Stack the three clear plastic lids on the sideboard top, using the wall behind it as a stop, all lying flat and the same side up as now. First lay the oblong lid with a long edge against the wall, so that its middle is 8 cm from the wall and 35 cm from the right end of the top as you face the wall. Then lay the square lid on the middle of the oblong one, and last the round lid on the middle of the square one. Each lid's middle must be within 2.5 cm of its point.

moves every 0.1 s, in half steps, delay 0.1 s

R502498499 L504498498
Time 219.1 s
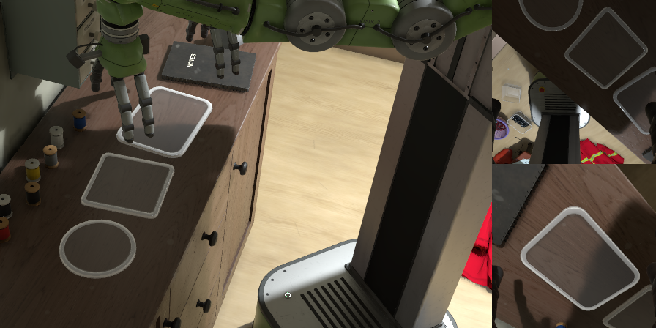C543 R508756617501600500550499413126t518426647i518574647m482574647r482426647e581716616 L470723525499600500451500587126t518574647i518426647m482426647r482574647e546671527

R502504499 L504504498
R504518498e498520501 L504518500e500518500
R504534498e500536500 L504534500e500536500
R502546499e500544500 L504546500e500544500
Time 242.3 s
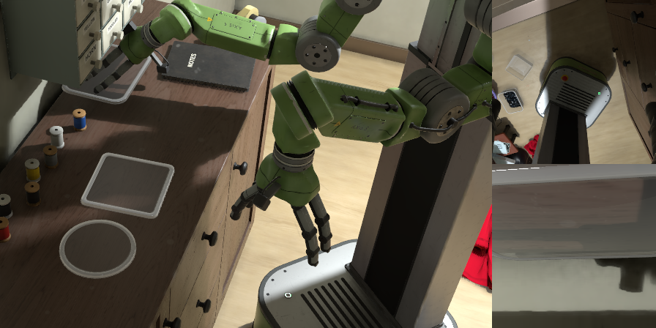C543 R447788644432570522470501405126t518408634i518596633m482593635r482407635e565745618 L538735470499600500419499558126t518574647i518426647m482426647r482574647e596700511

Rt501497498r500498499
R500502504i500499501m500501499
R502488504
R515476484m500501499
R536470459499500498500t500499499i500500499m500502498r500499498
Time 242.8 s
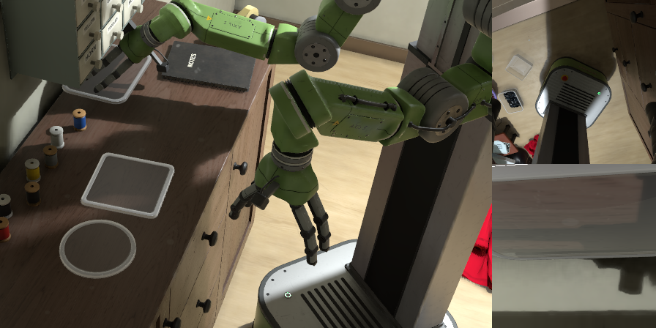C543 R447788645432570521471501404126t519405632i518596633m482595634r482405634e565745618 L537735471499600500419500558126t518574647i518426647m482426647r482574647e596700511

R553468440497500495500i500501499m500502499r500499499
R488504517501500502500
hold
R482510522
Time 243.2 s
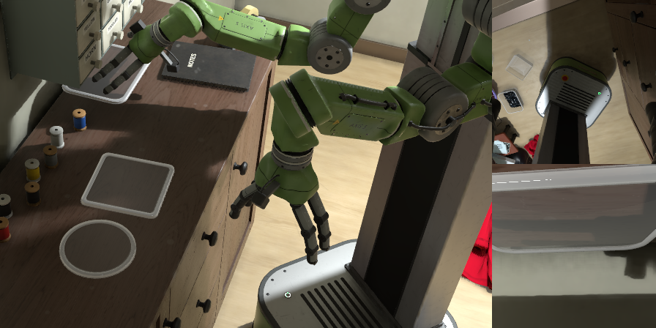C543 R451784640433571521471501404126t519404631i518596632m482597632r482404633e568745617 L538735470499600500418499558126t518574647i518426647m482426647r482574647e596700511

hold
hold
R519486484500500500500
R535476466499500498500
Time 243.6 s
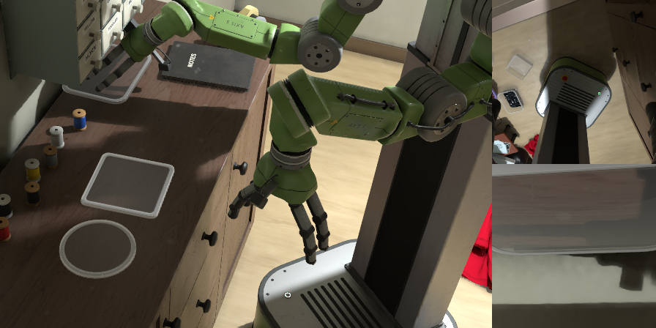C543 R448786642432571521471501404126t519404631i518597632m482597632r482404632e568745617 L537735471499600500418500558126t518574647i518426647m482426647r482574647e596700511

R547470445498500496500
R555468428497500495500
R556470416497500493500
R553476409497500493500
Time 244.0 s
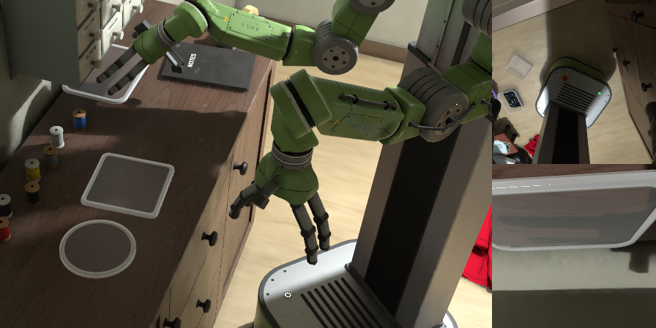C543 R459779629435573520471501404126t519404631i518597632m482597632r482404632e577744616 L537735471499600500419500558126t518574647i518426647m482426647r482574647e596700511

R543484403499498494500
R533492396498496496500
R523500394498494496500
R519504394497494495500
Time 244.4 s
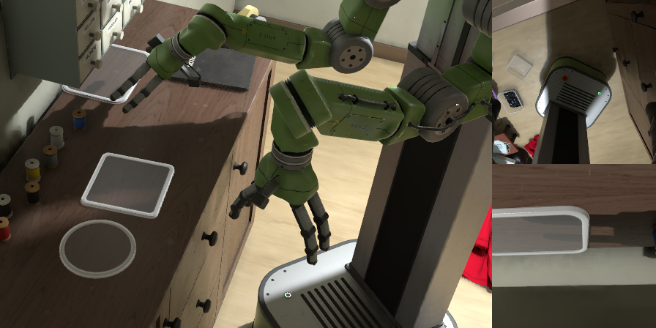C543 R467776610437575519472501404126t519404631i518597632m482597632r482404632e580744617 L537735471499600500419500558126t518574647i518426647m482426647r482574647e596700511

R518504392497494495500
R520502391498494496500
R521500393498494496500
R522498395498494496500
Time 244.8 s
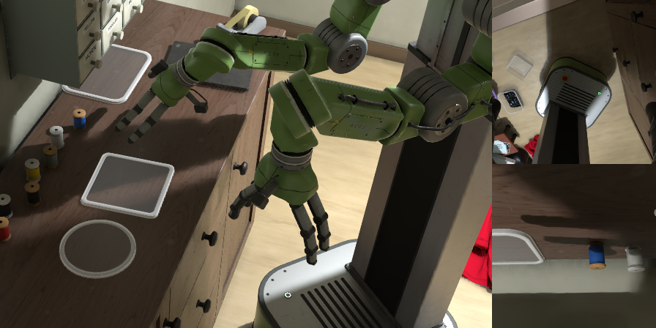C543 R471777587438577517475501403126t519404631i518597632m482597632r482404632e575744615 L537735471499600500419500558126t518574647i518426647m482426647r482574647e596700511

R523498392498494496500
R523500392496494495500
R521502398496492495500
R520502407498492496500
